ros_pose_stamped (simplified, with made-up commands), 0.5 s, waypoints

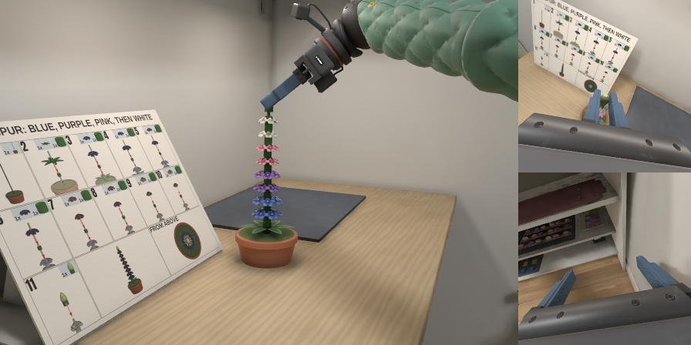R 454 -242 565, 84 0 -54, 0 -100 0, 110. L 887 398 1048, 71 30 -64, 39 -92 0, 15. Base. Camera 492 1173 1082, 46 -87 -18, -88 -47 1
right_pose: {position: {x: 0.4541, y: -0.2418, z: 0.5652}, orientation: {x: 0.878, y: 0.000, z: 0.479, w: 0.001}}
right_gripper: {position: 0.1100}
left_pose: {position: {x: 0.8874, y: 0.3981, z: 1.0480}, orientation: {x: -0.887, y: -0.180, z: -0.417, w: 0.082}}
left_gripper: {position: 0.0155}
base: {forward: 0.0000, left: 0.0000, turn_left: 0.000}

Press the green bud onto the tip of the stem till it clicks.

left_pose: {position: {x: 0.8875, y: 0.3987, z: 1.0399}, orientation: {x: -0.888, y: -0.180, z: -0.416, w: 0.082}}
left_gripper: {position: 0.0004}
